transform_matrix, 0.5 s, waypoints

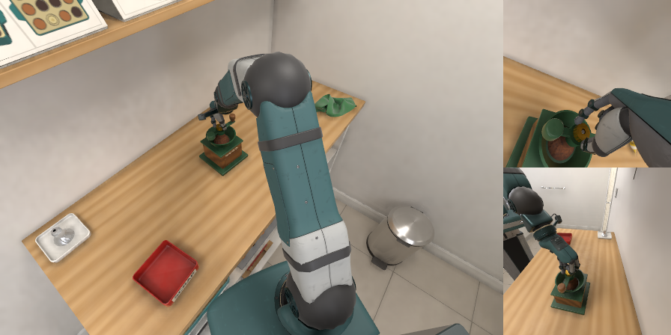R 699 1 180, 0 0 -100, 100 -2 0, 3, tips 1 34 123, 30 59 125, 6 44 70. Camera 10 146 803, 58 -23 -78, -37 -93 0
matrix: 0.021 1.000 0.003 0.699 1.000 -0.021 -0.002 0.001 -0.002 0.003 -1.000 0.180; gripper: 0.003; thumb: 0.001 0.034 0.123; index: 0.030 0.059 0.125; middle: 0.006 0.044 0.070

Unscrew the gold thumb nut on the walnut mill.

matrix: 0.020 1.000 0.003 0.699 1.000 -0.020 -0.002 0.001 -0.002 0.003 -1.000 0.179; gripper: 0.019; thumb: 0.016 0.023 0.123; index: 0.016 0.070 0.125
